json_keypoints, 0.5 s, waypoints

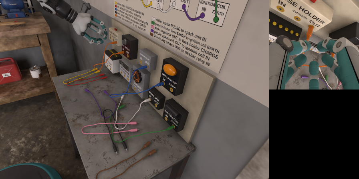R 699 -19 258, 69 -36 -62, -57 -81 -16, 29, tips 0 -23 146, 21 -7 147, 13 18 146, -13 18 147, -21 -7 146. Base. Camera 217 -711 553, 59 55 -59, 71 -70 5
{"arm": {"points": [615.7, 24.8, 332.6, 712.8, 1.2, 261.7, 685.0, -38.6, 254.0], "thumb": [0.0, -23.2, 146.5], "index": [20.6, -6.8, 146.6], "middle": [12.9, 18.1, 146.4], "ring": [-13.3, 17.9, 146.5], "little": [-21.4, -6.6, 146.3]}, "base": [0.0, 0.0, 0.000]}

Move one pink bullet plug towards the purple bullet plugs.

{"arm": {"points": [570.9, 11.8, 355.3, 665.7, -26.6, 285.7, 617.6, -49.4, 258.5], "thumb": [0.0, -27.2, 146.5], "index": [26.9, -8.8, 146.5], "middle": [16.0, 21.9, 146.7], "ring": [-16.9, 22.7, 146.6], "little": [-25.8, -8.2, 146.5]}}
